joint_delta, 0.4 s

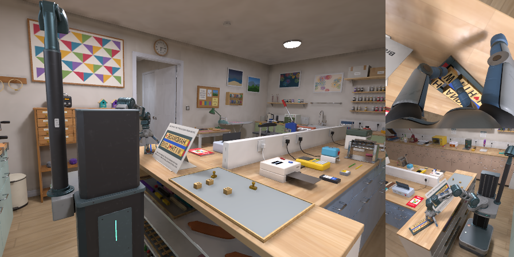R joints 30 15 41 74 10 62 -31, 524 -445 50, -3 -8 -100, 92 -38 0, 21, tips 0 -20 157, 114 0 146, 0 20 157, -114 0 147. Torso joints 575. Base. Camera -937 173 417, 80 -59 -13, -59 -81 3

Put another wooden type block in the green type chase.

R512512518488435509534485t500503499i500500500m500495498r500500500
